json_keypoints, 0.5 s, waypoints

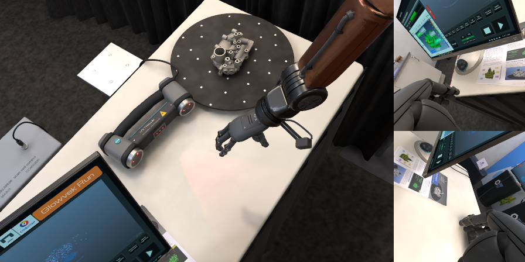R 352 -443 971, 0 0 -100, 100 0 0, 81, tips 13 -10 103, 18 89 104, 3 89 105, -11 90 102. L 425 -58 973, 0 0 -100, -100 0 0, 81, tips 13 10 103, 18 -89 104, 3 -89 105, -11 -90 102. Camera 450 -96 1715, 0 -48 -88, -99 15 -8
{"right": {"points": [351.6, -442.7, 1091.4, 301.3, -442.6, 971.5, 401.9, -442.7, 971.4], "thumb": [12.5, -10.2, 103.3], "index": [17.8, 89.0, 104.3], "middle": [3.3, 89.5, 105.3], "ring": [-10.6, 89.9, 102.2]}, "left": {"points": [425.2, -57.9, 1092.8, 374.8, -57.8, 972.8, 475.4, -57.8, 972.7], "thumb": [12.6, 10.3, 103.3], "index": [17.8, -89.0, 104.3], "middle": [3.4, -89.5, 105.3], "ring": [-10.6, -90.1, 102.1]}}

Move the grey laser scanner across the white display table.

{"right": {"points": [351.9, -443.0, 1049.2, 301.6, -443.0, 929.2, 402.2, -443.0, 929.2]}, "left": {"points": [425.5, -58.3, 1050.7, 375.2, -58.3, 930.7, 475.8, -58.3, 930.7]}}
